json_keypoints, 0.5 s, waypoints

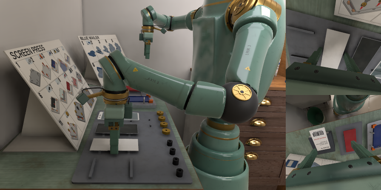R 340 -300 183, 0 0 -100, 0 100 0, 110. L 464 350 22, 0 0 -100, 0 -100 0, 70. Base. Camera 429 876 334, -6 -95 -31, -100 5 5
{"right": {"points": [340.0, -299.7, 302.6, 339.8, -364.7, 182.6, 339.8, -234.7, 182.6]}, "left": {"points": [464.5, 350.3, 142.0, 464.2, 305.3, 22.0, 463.9, 395.5, 22.1]}, "base": [0.0, 0.0, 0.000]}

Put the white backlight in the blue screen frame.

{"right": {"points": [339.9, -299.8, 302.5, 339.8, -364.9, 182.6, 339.8, -234.9, 182.5]}, "left": {"points": [464.7, 350.7, 141.7, 464.4, 308.8, 21.7, 464.1, 392.9, 21.8]}, "base": [0.1, 0.0, 0.000]}
